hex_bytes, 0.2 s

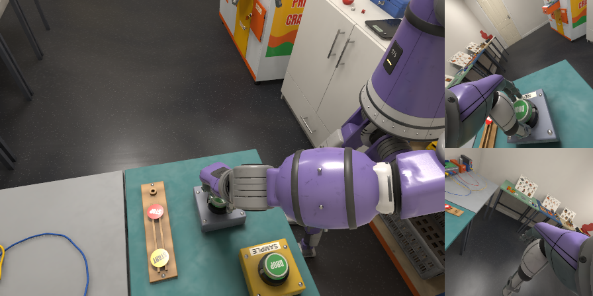R 114 308 786, 0 100 0, -100 0 1, 96, tips 15 -12 123, 21 106 124, 4 106 125, -13 107 122. L 34 576 345, 1 100 1, 54 0 -84, 61, tips 15 -8 124, 24 -84 125, 6 -84 125, -10 -42 58. Camera 649, 5 76 65, 100 -7 0

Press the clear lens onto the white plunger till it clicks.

8008018008008008000008008008008008008008008008008008008007FF7FF80080080080038B8008128008007DD8018007E980080080682A
